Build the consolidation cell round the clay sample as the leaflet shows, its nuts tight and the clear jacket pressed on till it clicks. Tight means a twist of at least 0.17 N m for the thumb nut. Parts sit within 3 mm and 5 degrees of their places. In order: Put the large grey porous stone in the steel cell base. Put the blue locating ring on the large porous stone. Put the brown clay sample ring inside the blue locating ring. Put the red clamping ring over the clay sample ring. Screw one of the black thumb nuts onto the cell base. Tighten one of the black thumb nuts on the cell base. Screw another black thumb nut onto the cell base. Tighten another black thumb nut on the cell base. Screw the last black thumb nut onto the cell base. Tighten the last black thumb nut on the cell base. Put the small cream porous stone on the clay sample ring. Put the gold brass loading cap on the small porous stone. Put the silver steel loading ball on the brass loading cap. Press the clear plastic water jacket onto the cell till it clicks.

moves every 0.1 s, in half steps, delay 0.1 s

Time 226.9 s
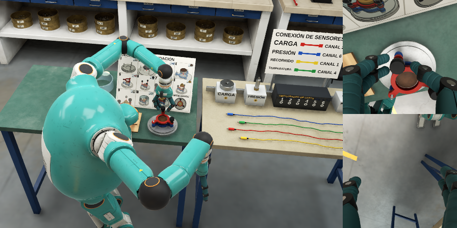C541 R539771460500600500458500591126t500425646i512574647m488574647e499703397 L504791595499600502595501470033t500526645i512475647m488475646e449728644

L499500503501394502500
L499500503500396500500
L499500503500396500500e496496501
L499500503500394500500
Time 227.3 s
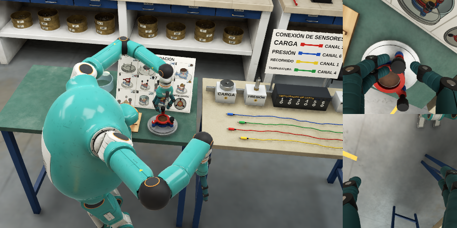C541 R539771460500600500458500591126t500425646i512574647m488574647e499703397 L504790596498600501588502547033t500526645i512475647m488475646e449729644

L498500501500394500500
L497502502500396500500
L498500501500396500500
L497500499500396500500
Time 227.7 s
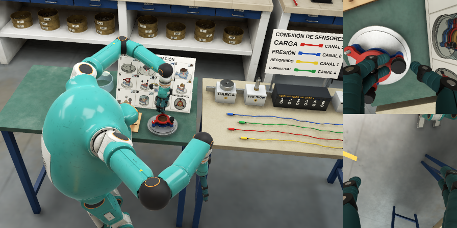C541 R539771460500600500458500591126t500425646i512574647m488574647e499703397 L504791596498600499529502596033t500526645i512475647m488475646e447728645

L497500499500402500500
L500500500500438500500e498494501
L500500500
hold
